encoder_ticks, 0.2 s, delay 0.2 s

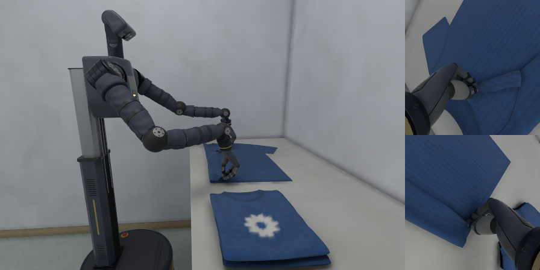R joints 40 26 -49 77 38 -81 34, 552 -179 28, -42 0 -91, 91 1 -42, 0, tips 15 43 124, 21 52 126, 6 50 127, -12 47 122, -28 49 109. L joints 51 18 -20 37 31 -74 -23, 642 321 33, -39 14 -91, -86 30 42, 0, tips 17 -42 125, 21 -56 127, 2 -48 126, -13 -47 122, -28 -49 109. Torso joints 803. Base. Camera 408 -1102 447, 5 97 -23, 100 -5 -2
2504,2345,1490,2925,2484,1131,2440,0,15,43,124,21,52,126,6,50,127,-12,47,122,-28,49,109,2626,2247,1815,2471,2403,1208,1791,0,17,-42,125,21,-56,127,2,-48,126,-13,-47,122,-28,-49,109,803,0,0,2048

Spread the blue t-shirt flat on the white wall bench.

2505,2345,1490,2924,2484,1131,2438,0,21,81,102,19,30,115,6,36,119,-12,47,122,-28,49,109,2650,2235,1813,2413,2402,1234,1774,0,20,-80,103,19,-31,115,6,-37,119,-13,-47,122,-28,-49,109,803,0,0,2048
